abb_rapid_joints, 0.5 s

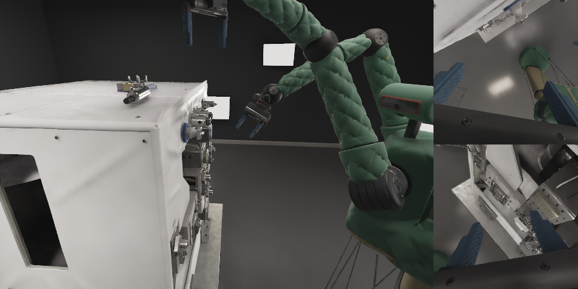R joints 158 -4 -128 104 16 22 -78, 575 354 1548, 14 66 -74, 90 21 37, 66. L joints 148 -9 89 76 35 110 103, 494 638 1883, 0 0 -100, 0 -100 0, 110. Torso joints 888. Camera -31 1064 1827, 70 -63 -35, -66 -75 2
T_ROB_R: MoveAbsJ [157.5,-4.3,-127.7,103.7,16.3,21.9,-78.4], vmax, fine, tool0;
T_ROB_R: g_MoveTo 65.9;
T_ROB_L: MoveAbsJ [147.7,-9.4,89.3,75.5,34.9,110.3,102.7], vmax, fine, tool0;
T_ROB_L: g_MoveTo 110.0;
Set_torso [887.5];

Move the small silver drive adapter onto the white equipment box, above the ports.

T_ROB_R: MoveAbsJ [149.2,-10.4,-123.8,109.2,22.7,-6.8,-68.4], vmax, fine, tool0;
T_ROB_L: MoveAbsJ [147.7,-9.5,89.3,75.7,34.9,110.2,102.7], vmax, fine, tool0;
